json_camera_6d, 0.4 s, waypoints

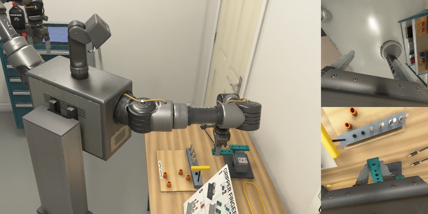R 272 213 1588, -7 82 57, -2 -57 82, 31. L -623 -304 1690, -6 82 57, 87 32 -37, 110. Base. Camera 1201, 6 -82 -57
{"right": {"position": [0.272, 0.213, 1.588], "rotation": [-0.997, -0.050, -0.055, -0.017, -0.568, 0.823], "gripper": 0.031}, "left": {"position": [-0.623, -0.304, 1.690], "rotation": [0.483, -0.475, 0.736, 0.873, 0.322, -0.365], "gripper": 0.110}, "base": [0.000, 0.000, 0.000]}

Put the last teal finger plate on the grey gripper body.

{"right": {"position": [0.365, 0.227, 1.597], "rotation": [-0.998, -0.046, -0.046, -0.012, -0.570, 0.822], "gripper": 0.000}, "left": {"position": [-0.623, -0.304, 1.690], "rotation": [0.484, -0.475, 0.735, 0.873, 0.323, -0.366], "gripper": 0.110}, "base": [0.000, 0.000, 0.000]}
